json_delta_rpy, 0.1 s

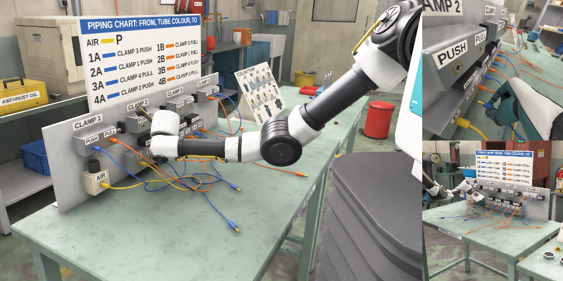R 520 -541 59, 37 -22 -90, -53 -85 -1, 1, tips 16 35 124, 16 56 126, 7 45 63, -10 43 55, -22 42 51. Base. Camera 394 428 528, -3 -92 -38, -100 3 1

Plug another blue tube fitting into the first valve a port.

{"arm": {"position": {"x": 4.1, "y": -2.0, "z": 1.0}, "rotation": {"roll": -0.4, "pitch": -0.4, "yaw": 0.5}, "grip": 0.00}}
